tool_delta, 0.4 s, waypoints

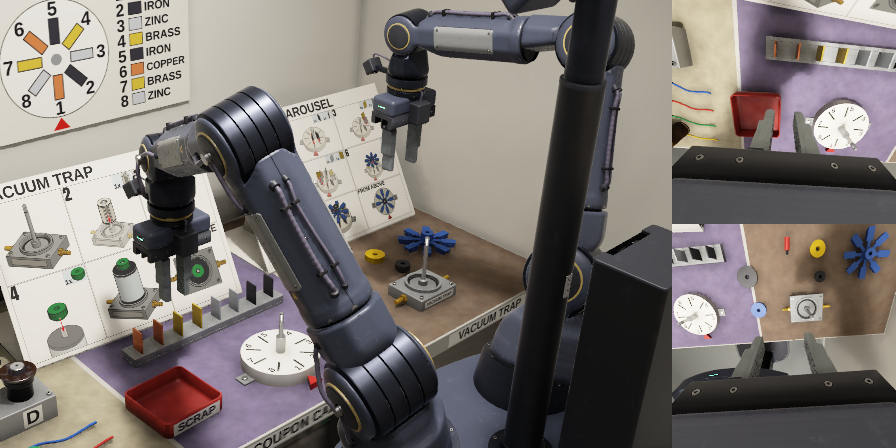R 141 643 1540, 0 100 0, 71 1 70, 50. L -213 770 1285, 0 100 -1, 71 0 70, 23. Base. Camera 930, 2 45 89, 100 -5 0

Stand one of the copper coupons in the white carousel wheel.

R565637526499500500500 L575517580500501500497 B500500500
